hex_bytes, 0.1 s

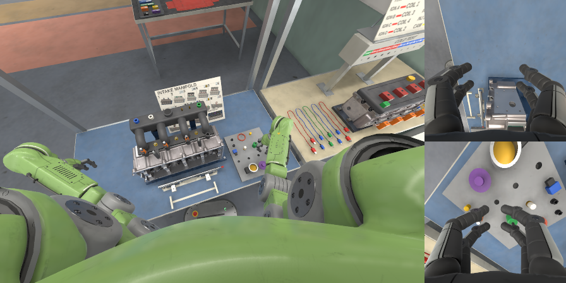R 310 823 366, -1 100 -1, -92 -1 38, 20, tips 18 -18 146, 18 18 147, -18 18 147, -18 -18 147. L -554 684 163, 1 100 0, -32 0 95, 84, tips 18 50 146, 18 -50 147, -18 -50 147, -18 50 147. Base. Camera 921, 0 89 45, 100 0 0

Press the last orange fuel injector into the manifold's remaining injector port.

7B67748687FF802841D8380080080080080080080080080080080080080080080080080080054C800800800800800800800800800800800800800800800
